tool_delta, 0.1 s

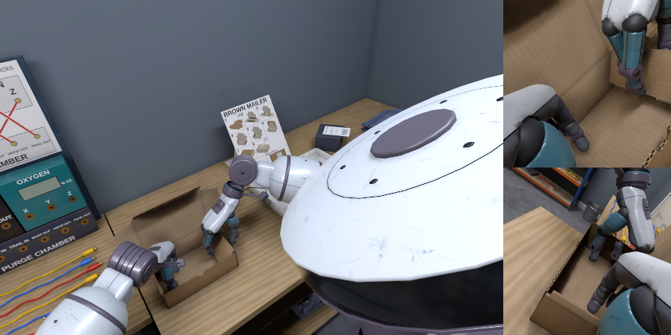R -156 765 683, 0 100 1, -82 0 -57, 33, tips 22 23 153, 21 100 154, 9 53 82. L -295 786 589, 9 100 3, 16 1 -99, 21, tips 21 -30 152, 22 -90 154, 9 -54 93. Base. Camera 808, -5 57 82, 100 9 0

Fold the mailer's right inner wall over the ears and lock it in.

R498503520501503500499t500500500i500497500m500502517 L496503526499500500525t501521502i499493501m500500500 B500500500
